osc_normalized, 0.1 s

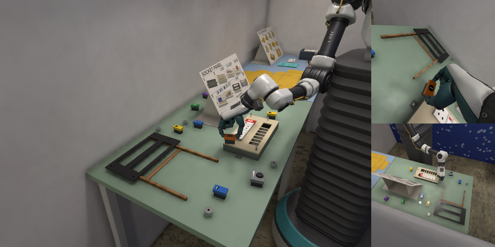R 539 -301 103, 0 0 -100, 58 -81 0, 25, tips 14 19 124, 14 72 125, 7 45 62, -10 42 56, -22 42 51. Base. Camera 1172 196 599, -56 -67 -48, -75 66 -4

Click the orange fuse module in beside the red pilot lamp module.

[-0.083, -0.062, 0.006, 0.002, -0.002, 0.012, 0.79, 0.000, 0.000, 0.000, 0.000, 0.000, 0.000, 0.000, 0.000, 0.000, 0.000, 0.000, 0.000, 0.000, 0.000, 0.000, 0.000, 0.000, 0.000]
